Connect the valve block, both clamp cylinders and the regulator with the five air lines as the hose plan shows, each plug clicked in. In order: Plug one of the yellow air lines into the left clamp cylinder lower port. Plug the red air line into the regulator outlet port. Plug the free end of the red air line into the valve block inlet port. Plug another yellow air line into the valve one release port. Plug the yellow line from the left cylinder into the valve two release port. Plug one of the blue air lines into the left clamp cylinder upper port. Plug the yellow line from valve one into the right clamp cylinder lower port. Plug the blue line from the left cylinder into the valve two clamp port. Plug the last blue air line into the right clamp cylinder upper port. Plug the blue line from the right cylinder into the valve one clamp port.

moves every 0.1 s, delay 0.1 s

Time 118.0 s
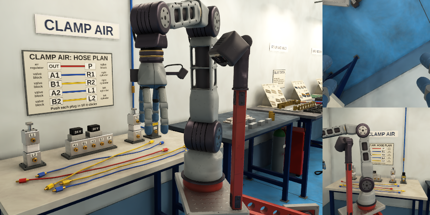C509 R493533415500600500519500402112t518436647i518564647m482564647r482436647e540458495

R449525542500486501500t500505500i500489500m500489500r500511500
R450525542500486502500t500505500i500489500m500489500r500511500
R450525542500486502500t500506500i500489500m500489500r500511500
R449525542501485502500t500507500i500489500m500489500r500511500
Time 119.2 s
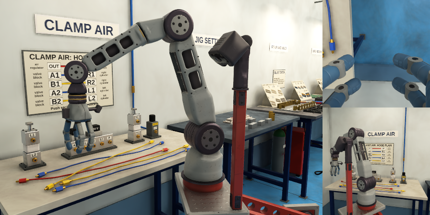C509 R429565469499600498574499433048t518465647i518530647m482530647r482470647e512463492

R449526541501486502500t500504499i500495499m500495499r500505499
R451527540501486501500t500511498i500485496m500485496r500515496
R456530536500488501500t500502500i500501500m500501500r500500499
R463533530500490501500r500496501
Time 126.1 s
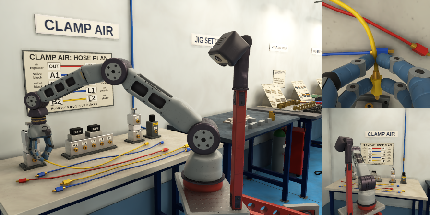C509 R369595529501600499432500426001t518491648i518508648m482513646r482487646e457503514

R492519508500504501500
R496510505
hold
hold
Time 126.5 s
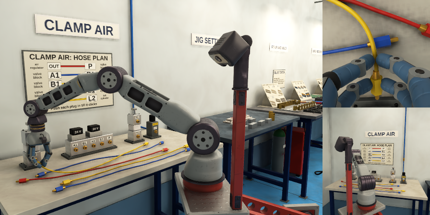C509 R365604533500600500426500433001t518491648i518508648m482513646r482487646e453509517

hold
R495500508
R490500515501500500500
R490501514
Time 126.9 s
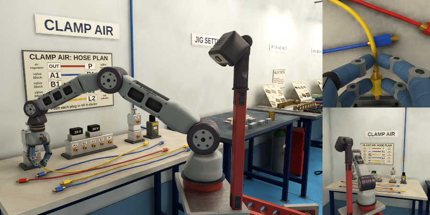C509 R365603534500600500426500433001t518491648i518508648m482513646r482487646e452510517

R493500508
R494500506
R495500505
R496500504
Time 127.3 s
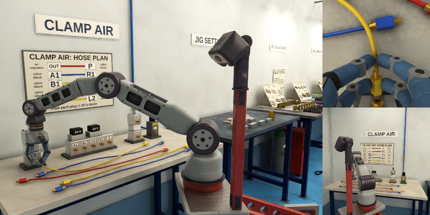C509 R361603539500600500426500433001t518491648i518508648m482513646r482487646e450516520

R496500504
R496501505
R495500506
R495500506
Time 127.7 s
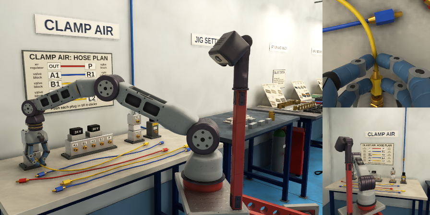C509 R360604540500600500426500433001t518491648i518508648m482513646r482487646e449518520

R495500506
R494499507
R493500508
hold
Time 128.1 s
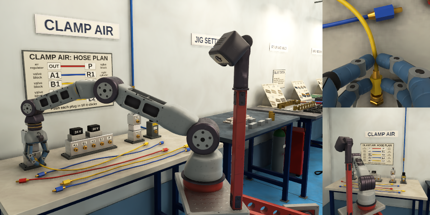C509 R358603542500600500426500433001t518491648i518508648m482513646r482487646e448520521

Rm500456468
hold
hold
R498500503
R500500501
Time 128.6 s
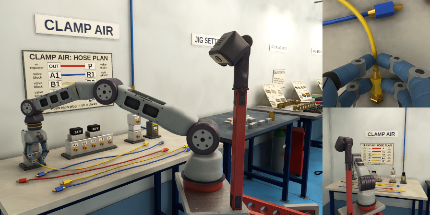C509 R358603542501600500426500433001t518491648i518508648m482513646r482487646e447521521

R501500499
R502500499r500544468
hold
hold
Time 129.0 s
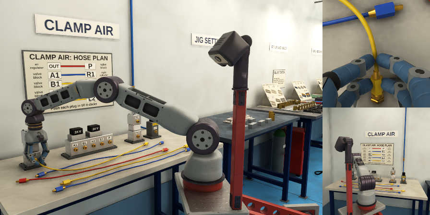C509 R358603542500600500426500433001t518491648i518508648m482513646r482488646e448519521

Rt501536475i500452460r500543469
R500500500t501525483i500464474m500467479r500532480
Rt501501495i500493492m500492495r500507495
Rt501484498i500517498m500512500r500487500
Rt501481500i500521499m500516501r500484501
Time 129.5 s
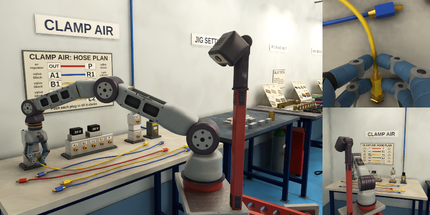C509 R358603542500600500426500433003t518489646i518508646m482514645r482486645e448520521

Rt500482501i500523501m500517501r500484501
Rt500493501i500511501m500508501r500492501
R501499500t500499500i500503500r500498500
R504492496t500501500m500499500r500501500
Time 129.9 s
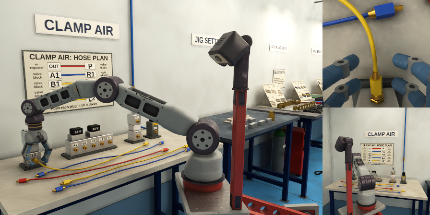C509 R359603542500600500426500433043t519471646i518529646m482529646r482471646e448519521

R509483492t500501500i500499500
R517471489500501500500m500499500
R526465491500504500500
R541468501500510500500
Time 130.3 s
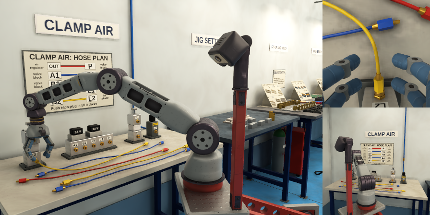C509 R364594538500600501425500434041t519472646i518529646m482528646r482472646e452511519

R554478514500516500500
R560488525500519500500
R561496530500521499500
R561500532500521499500
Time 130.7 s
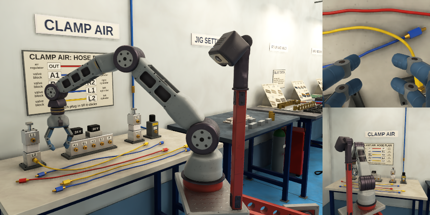C509 R387586545499600501411499454040t519472647i518528646m482528646r482472646e470489520

R561500532500521500500
R561500532500521499500
R561500532500521499500
R561500532501521499500
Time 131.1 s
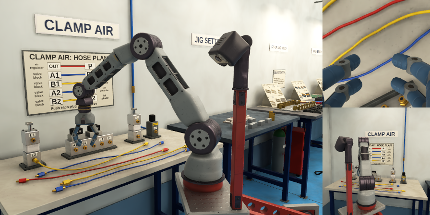C509 R414586559499600501401499485040t519472647i518528646m482528646r482472646e487477524

R561499532501521499500
R560500532500521499500
R561500533500521499500
R561500532501521499500
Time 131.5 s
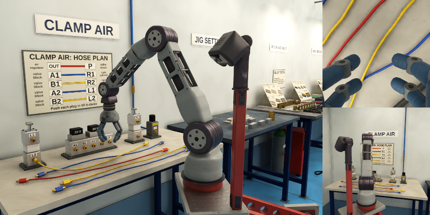C509 R441587573500600501401500517040t519472647i518528646m482528646r482472646e502469527

R561499532501521499500
R561500532501521499500
R561500533501521499500
R560500532500521499500
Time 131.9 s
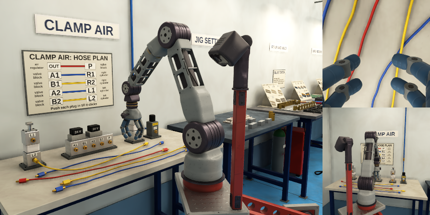C509 R468586587501600502412499547040t519472647i518528646m482528646r482472646e515465530

R559500532500521499500
R556503530501519499500
R550506527501517499500
R538514521501513499500
